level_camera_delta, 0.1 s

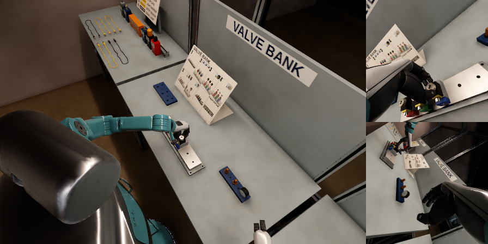R 276 805 119, 34 85 41, 1 -44 90, 30, tips 15 24 125, 24 69 125, 6 69 125. L -3 868 571, 1 100 0, -73 0 -68, 18, tips 15 -29 124, 24 -62 126, 7 -63 125. Base. Camera 977, 0 79 61, 100 0 0

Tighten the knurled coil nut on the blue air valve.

R500500500500500500501t500500500i500500500 L500501500501541501484t501489497i499506498m500504498 B500500500
